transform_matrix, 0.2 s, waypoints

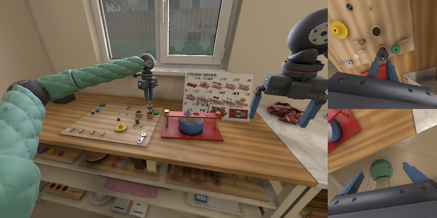R 556 -147 261, 0 0 -100, 0 -100 0, 110. L 776 383 145, 0 0 -100, 94 -35 0, 20. Base. Camera 146 35 461, 82 33 -48, 37 -93 0
right matrix: 1.000 0.000 -0.002 0.556 0.000 -1.000 -0.002 -0.147 -0.002 0.002 -1.000 0.261; gripper: 0.110
left matrix: 0.346 0.938 0.002 0.776 0.938 -0.346 -0.003 0.383 -0.002 0.003 -1.000 0.145; gripper: 0.020
base: 0.000 0.000 0.000

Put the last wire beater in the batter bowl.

left matrix: 0.346 0.938 0.001 0.778 0.938 -0.346 -0.003 0.383 -0.002 0.002 -1.000 0.127
